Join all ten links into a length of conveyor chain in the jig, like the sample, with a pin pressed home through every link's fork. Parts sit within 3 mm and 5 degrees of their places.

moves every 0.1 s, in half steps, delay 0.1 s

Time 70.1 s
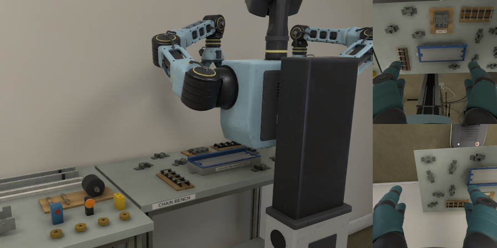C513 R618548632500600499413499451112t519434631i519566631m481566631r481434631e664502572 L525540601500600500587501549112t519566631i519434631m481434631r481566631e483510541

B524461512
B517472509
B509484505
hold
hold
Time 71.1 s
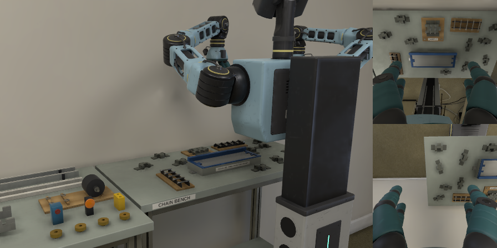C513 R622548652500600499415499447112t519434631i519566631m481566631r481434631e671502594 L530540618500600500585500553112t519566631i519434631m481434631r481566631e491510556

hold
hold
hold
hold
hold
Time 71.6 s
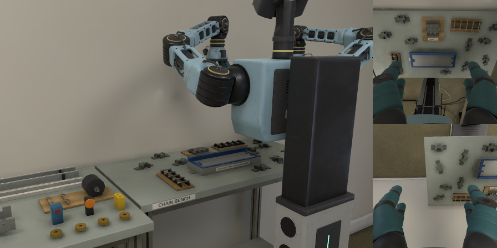C513 R622547652500600500415500447112t519434631i519566631m481566631r481434631e671502594 L530540617500600500585500553112t519566631i519434631m481434631r481566631e491510556

hold
hold
hold
hold
hold
hold
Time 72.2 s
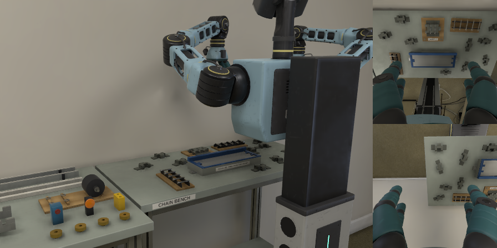C513 R622547652500600499415500447112t519434631i519566631m481566631r481434631e671502594 L530540617500600500585500553112t519566631i519434631m481434631r481566631e491510556

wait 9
R499490497e499490502 L499490497e504492502
R499474497e499474502 L499474497e504476502
R499456497e499458502 L500456496e504458502
R500448496e499450502 L500448496e504450502
R500450496e499452502 L498452495e502452501
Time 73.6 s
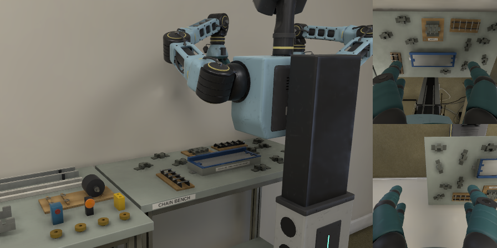C513 R622545652500600499415499447112t519434631i519566631m481566631r481434631e671499594 L530538618500600500585500553112t519566631i519434631m481434631r481566631e491506556

R500466496e499466502 L499468497e502466501
L499484497e502484501
hold
hold
hold
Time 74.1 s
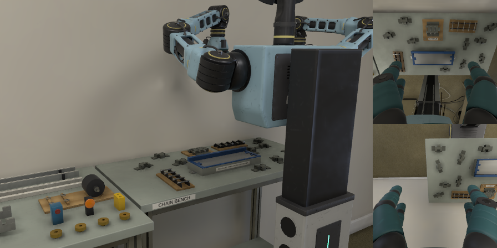C513 R622538652500600499415499447112t519434631i519566631m481566631r481434631e671492594 L530530617500600500585500553112t519566631i519434631m481434631r481566631e491499556

hold
L493504492t500493500i500507500m500507500r500493500
L485510490t500488500i500512500m500512500r500488500e488498493
L474524486500498500500t500488500i500512500m500512500r500488500e474498486
L462536482500496500500t500489500i500511500m500511500r500489500e461504479
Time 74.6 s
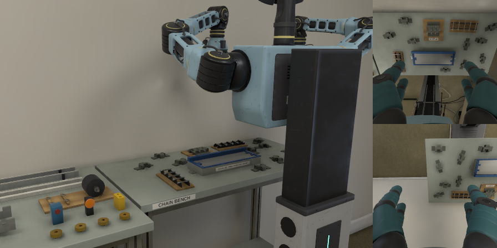C513 R622538652500600499415499447112t519434631i519566631m481566631r481434631e671492594 L529531617500600500585500553099t519557631i519442631m481442631r481558631e490500555

L449552477500496500500t500489500i500511500m500511500r500489500
L440566472500494500500t500489500i500511500m500511500r500489500
L435578469500494500500t500490500i500511500m500511500r500489500
L435586469500494500500t500497500i500505500m500505500r500494500
L437590470498494499500t500484498i500524497m500524497r500476497
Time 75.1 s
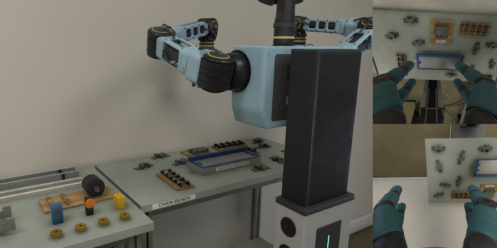C513 R622538652500600499415499447112t519434631i519566631m481566631r481434631e671492594 L518545612499600500583500556068t519542631i519457631m481457631r481543631e479504549

L440590472500494500500t500496500i500506500m500506500r500494500
L444594474500494500500t500481497i500527495m500527495r500473495
L445596475500494500500t500506500i500492500m500492500r500508500
L451600478500494500500
L455602478500494500500t500511501
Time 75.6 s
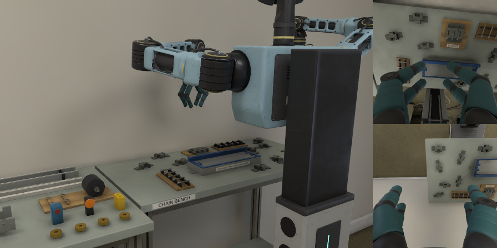C513 R622538652500600499415499447112t519434631i519566631m481566631r481434631e671493594 L505565607500600500580500560042t519531630i519473630m481473630r481527630e467513542

L463604480500494500500
L467606482500494500500
L471604486500494500500
L476602489500494500500
L482592490502494501500
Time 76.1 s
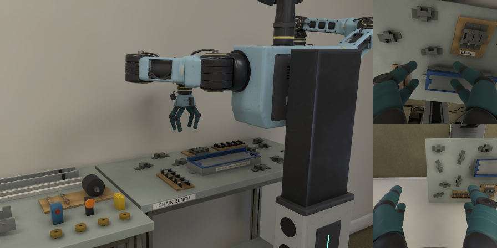C513 R622538652500600499415499447112t519434631i519566631m481566631r481434631e671493594 L498588604500600500578500563061t519539631i519461631m481461631r481539631e463524537

L488576493
L492554493502496501500
L496534495
L497518496
hold
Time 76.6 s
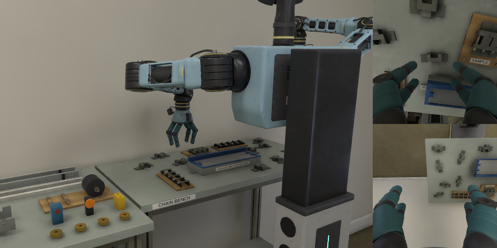C513 R622538652500600499415499447112t519434631i519566631m481566631r481434631e671492594 L496601603500600500576500565062t519539631i519461631m481461631r481539631e463530536

hold
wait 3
L500498496
L500496496
hold
hold
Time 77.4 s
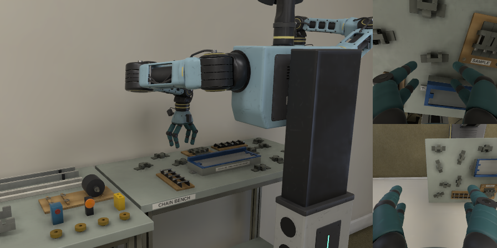C513 R622538652500600499415499447112t519434631i519566631m481566631r481434631e671492594 L496602603499600500576500566062t519539631i519461631m481461631r481539631e463531536

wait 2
R496502495501498503500
R484510496500496509500e501502503
R466522495498490520500e504506502
R445534493498486533500e505510503
R423542490499482547500e511520501
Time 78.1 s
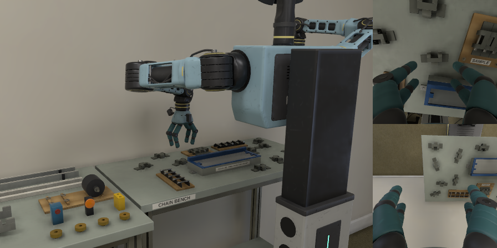C513 R618540652493600499417494445112t519434631i519566631m481566631r481434631e671493594 L496602603499600500575500566062t519539631i519461631m481461631r481539631e463531536

R403544486500480562500e515528501
R383542484501480573500e517536502
R368534483504486584500e516542504
R360522485507496591500e516548504
R360508494509508596500e518554505
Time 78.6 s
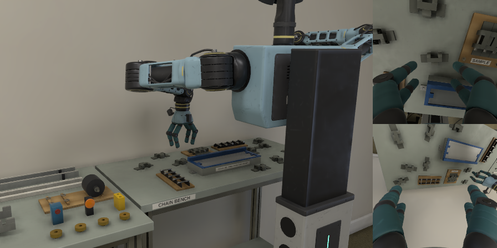C513 R595549649448585495437458434112t519434631i519566631m481566631r481434631e674498594 L496602603499600500575500566062t519539631i519461631m481461631r481539631e463531536

R372498505510522594500e516558509
R388496521508540589500e513560509
R410502535505556578500e509564512
R436516547499570564500e503570515
R457536549493580546500e496574520
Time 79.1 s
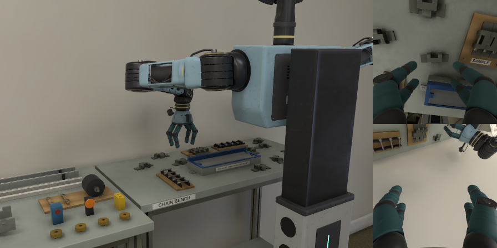C513 R570549652410542513460431440112t519434631i519566631m481566631r481434631e677510596 L496602603499600500575500566062t519539631i519461631m481461631r481539631e463531536

R471566541483582523500e487578527
R474592518472576501500e474586538
R473624478461560472500e463584546
R468642430451538448500e448578554
R461642379447510430500e435566560
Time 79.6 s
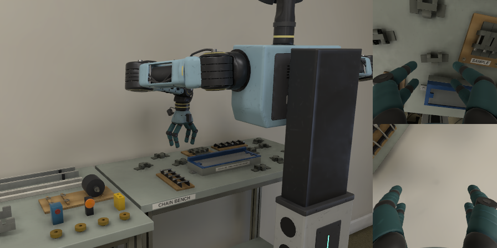C513 R562566660427537557444419481112t519434631i519566631m481566631r481434631e674527602 L496602603499600500575500566062t519539631i519461631m481461631r481539631e463530536

R468632337448484417500e424552563
R486610312451460410500e419538561
R510584307456444410500e419526556
R532558317461434413500e420516550
R548534342468434421500e426506544
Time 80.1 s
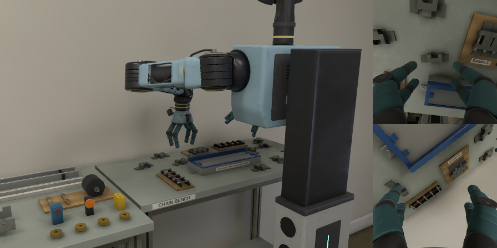C513 R560592625460588526409461488112t519434631i519566631m481566631r481434631e660537614 L495602603499600500575500566062t519539631i519461631m481461631r481539631e463530536

R555516370474436431500e434500537
R555504403480446446500e446496528
R546498432484458459500e459496521
R531496460489474474500
R515498481494486485500
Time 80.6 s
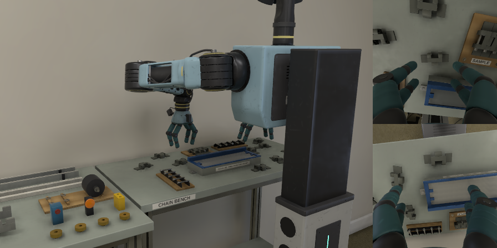C513 R571595601495600501412497453112t519434631i519566631m481566631r481434631e648537621 L495602603499600500576500566062t519539631i519461631m481461631r481539631e463531536

R505498491
hold
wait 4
R500498496
hold
hold
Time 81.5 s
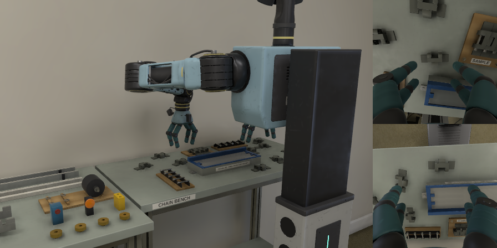C513 R572595600500600500413500450112t519434631i519566631m481566631r481434631e645537622 L495602603499600500575500566062t519539631i519461631m481461631r481539631e463531536

hold
R501500498t500493497i500506497m500498499r500502499
Rt500483491i500516492m500493502r500507502
Rt500475484i500519489m500489503r500511503
Ri500518488m500487503r500513503
Rt500489492i500514490
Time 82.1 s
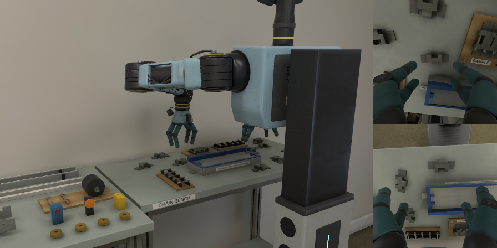C513 R572595600500600500413500450112t519414620i519580624m481559633r481441633e646537622 L495602603499600500575500566062t519539631i519461631m481461631r481539631e463531536

Ri500509493m500492500r500508500
Rm500493500r500507500
Rm500493499r500507499
Rm500493499r500507499
Rm500493499r500507499
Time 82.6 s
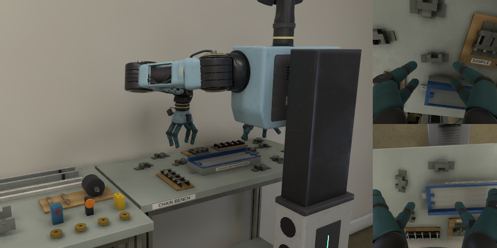C513 R572595600500600500413500450112t519408615i519592615m481546633r481454634e646537622 L495602603499600500575500566062t519539631i519461631m481461631r481539631e463531536

Rm500493499r500507499
Rm500493498r500507498
Rm500494498r500506498
Rm500496499
R502504492
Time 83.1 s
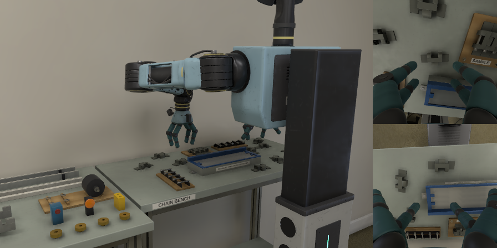C513 R572595600500600500413500450112t519408615i519592615m481537631r481463631e646537622 L495602603499600500575500566062t519539631i519461631m481461631r481539631e463531536

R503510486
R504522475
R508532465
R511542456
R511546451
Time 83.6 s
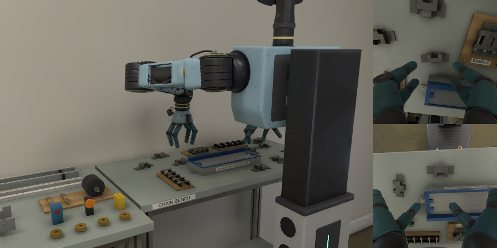C513 R573599596500600500413500450112t519408615i519592615m481536631r481465631e645539622 L495602603499600500575500566062t519539631i519461631m481461631r481539631e463531536

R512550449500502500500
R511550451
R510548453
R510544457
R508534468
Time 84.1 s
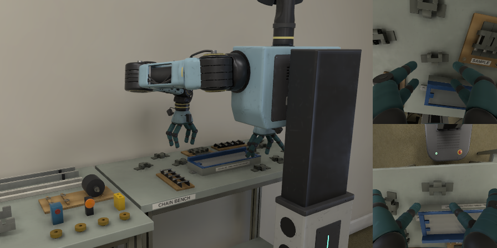C513 R576610586500600500413500451112t519408615i519592615m481536631r481465631e643546620 L495602603499600500575500566062t519539631i519461631m481461631r481539631e463531536

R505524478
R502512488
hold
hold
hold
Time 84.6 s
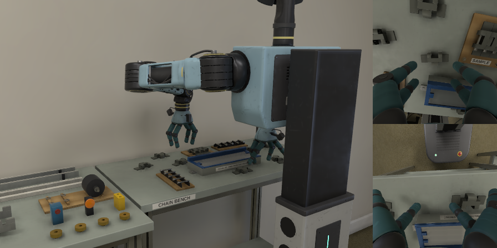C513 R576614582500600500413500451112t519408615i519592615m481536631r481465631e642549619 L495602603499600500575500566062t519539631i519461631m481461631r481539631e463531536

hold
R494498494
R482498490
R462498482
R445496475500502500500 L499500497
R432496470
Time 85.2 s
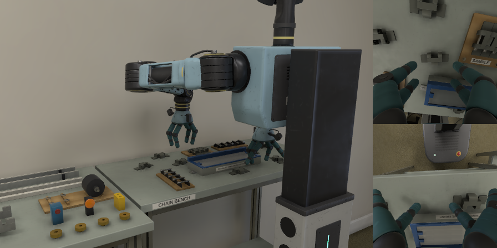C513 R573614581500600500413500451112t519408615i519592615m481536631r481465631e639551620 L496602603499600500575500566062t519539631i519461631m481461631r481539631e463531536

R427498467
R427502467
R432506470501502503500e420518493
R447508476e439512491
R464508483
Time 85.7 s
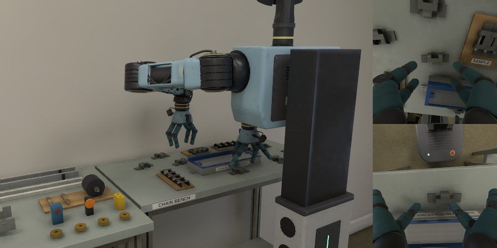C513 R557614574500600500412500452112t519408615i519592615m481536631r481465631e620557620 L495602603499600500575500566062t519539631i519461631m481461631r481539631e462531536

R483506489
hold
hold
hold
hold
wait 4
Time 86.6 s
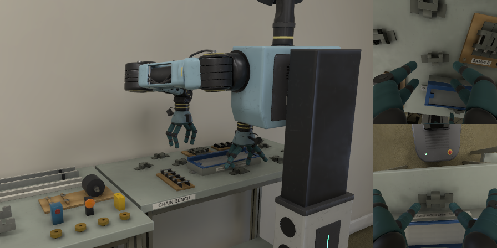C513 R554615573499600500412499452112t519408615i519592615m481536631r481465631e615558619 L495602603500600500575500566062t519539631i519461631m481461631r481539631e463531536

hold
R500502500
R500506500
R500512500
R501518498
R499520497501498498500
R498520499
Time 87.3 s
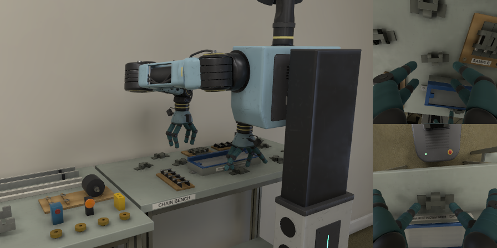C513 R554618573500600500412500452112t519408615i519592615m481536631r481465631e615559618 L495602603500600500575500566062t519539631i519461631m481461631r481539631e462531536

R498516499
R501512498
R501508498
hold
hold
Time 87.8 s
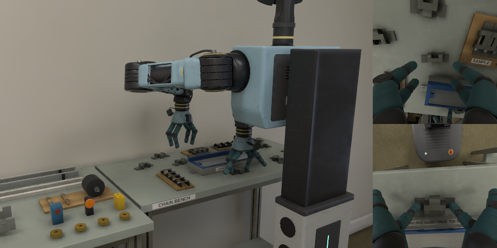C513 R553621573500600500412500452112t519408615i519592615m481535631r481465631e614560618 L495602603500600500575500566062t519539631i519461631m481461631r481539631e462531536

Rr500509500
Rm500492500r500514501
Rm500486500r500513500
Rr500511500
Rr500514499
Rr500515498
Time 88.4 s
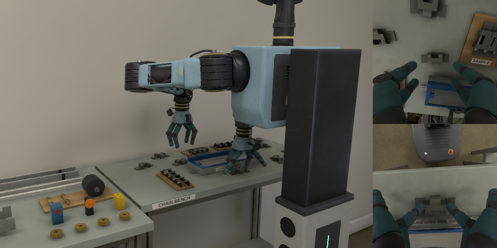C513 R553620573500600500412500452112t519408615i519592615m481528631r481473632e614560618 L495602603500600500575500566062t519539631i519461631m481461631r481539631e463531536

hold
Rm500491499
Rr500512498
Rr500511498
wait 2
R503500499
R503496499
R503488499
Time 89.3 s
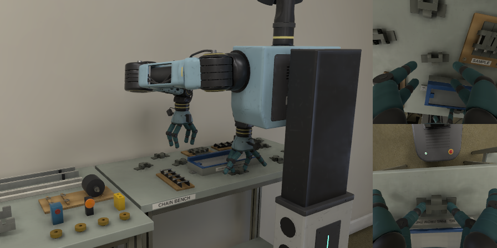C513 R553620573500600501412500452112t519408615i519592615m481530632r481476633e614560618 L495602603500600500575500566062t519539631i519461631m481461631r481539631e463531536

R503478499
R503466499
R502460501
R501456503
R503454504500498500500
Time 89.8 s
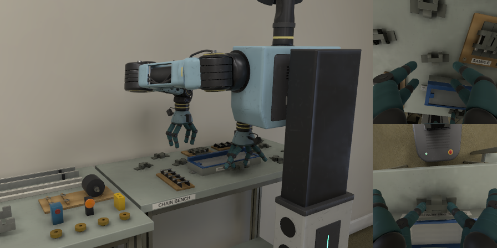C513 R554615573500600500412500452112t519408615i519592615m481530633r481477633e614558619 L495602603500600500575500566062t519539631i519461631m481461631r481539631e462531536

R503454506500490500500
R506456510500480500500
R508460518500468500500
R510464524498460499500
R511468531500456500500
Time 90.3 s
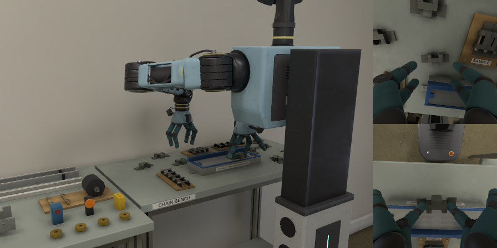C513 R555605576500600500419500441112t519408615i519592615m481530633r481477633e615554621 L495602603500600500575500566062t519539631i519461631m481461631r481539631e463531536

R513472534500454500500
R516478538500454500500
R516482538501454498500
R515488540501454498500
R515492540501454498500
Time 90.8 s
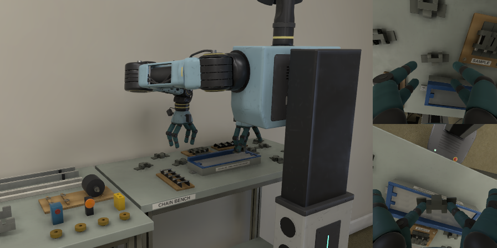C513 R557600583500600499441499419112t519408615i519592615m481530633r481477633e621547624 L495602603500600500575500566062t519539631i519461631m481461631r481539631e462531536

R515496543500454500500
R517498544500454500500
R517500544500454500500
R516500541501454498500
R515502540501454498500
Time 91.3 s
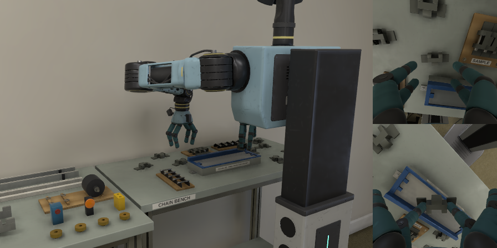C513 R561600593500600499476499403112t519408615i519592615m481530633r481477633e629542625 L495602603500600500575500566062t519539631i519461631m481461631r481539631e462531536

R514504542502454501500e528478499
R515506543502454501500
R516506541502454501500
R516508541501454498500
R515510540501454498500
